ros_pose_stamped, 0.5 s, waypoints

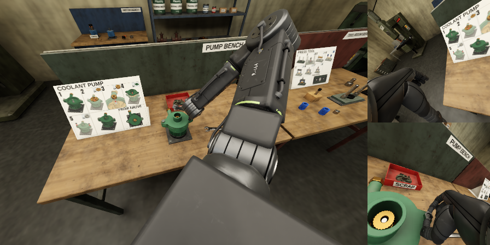R 336 -488 119, 18 -4 -98, 18 -98 7, 6, tips 14 25 90, 15 49 92, 6 38 53, -8 35 48, -18 34 43. L 560 102 305, 0 0 -100, -100 0 0, 81, tips 13 10 103, 18 -89 104, 3 -90 105, -11 -90 102, -24 -88 86. Base. Head -56 48. Camera 99 -67 599, 38 -56 -74, -83 -56 0
right_pose: {position: {x: 0.3359, y: -0.4882, z: 0.1185}, orientation: {x: 0.991, y: 0.093, z: 0.089, w: 0.028}}
right_gripper: {position: 0.0058}
right_thumb: {thumb_x: 0.0137, thumb_y: 0.0253, thumb_z: 0.0904}
right_index: {index_x: 0.0154, index_y: 0.0494, index_z: 0.0919}
right_middle: {middle_x: 0.0057, middle_y: 0.0381, middle_z: 0.0529}
right_ring: {ring_x: -0.0081, ring_y: 0.0352, ring_z: 0.0476}
right_little: {little_x: -0.0180, little_y: 0.0336, little_z: 0.0434}
left_pose: {position: {x: 0.5600, y: 0.1017, z: 0.3047}, orientation: {x: -0.707, y: 0.707, z: 0.002, w: 0.000}}
left_gripper: {position: 0.0806}
left_thumb: {thumb_x: 0.0126, thumb_y: 0.0103, thumb_z: 0.1033}
left_index: {index_x: 0.0177, index_y: -0.0891, index_z: 0.1042}
left_middle: {middle_x: 0.0033, middle_y: -0.0896, middle_z: 0.1052}
left_ring: {ring_x: -0.0106, ring_y: -0.0901, ring_z: 0.1021}
left_little: {little_x: -0.0237, little_y: -0.0879, little_z: 0.0857}
base: {forward: 0.0000, left: 0.0000, turn_left: 0.000}
head: {pan: -0.970, tilt: 0.830}

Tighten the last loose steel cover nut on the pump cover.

right_pose: {position: {x: 0.3347, y: -0.4866, z: 0.1178}, orientation: {x: 0.987, y: 0.131, z: 0.085, w: 0.026}}
right_gripper: {position: 0.0101}
right_thumb: {thumb_x: 0.0129, thumb_y: 0.0224, thumb_z: 0.0913}
right_index: {index_x: 0.0153, index_y: 0.0523, index_z: 0.0916}
right_middle: {middle_x: 0.0058, middle_y: 0.0382, middle_z: 0.0529}
right_ring: {ring_x: -0.0084, ring_y: 0.0347, ring_z: 0.0483}
right_little: {little_x: -0.0175, little_y: 0.0336, little_z: 0.0439}
left_pose: {position: {x: 0.5589, y: 0.1021, z: 0.3052}, orientation: {x: -0.707, y: 0.707, z: 0.001, w: 0.000}}
base: {forward: 0.0000, left: 0.0001, turn_left: 0.000}
head: {pan: -0.969, tilt: 0.830}
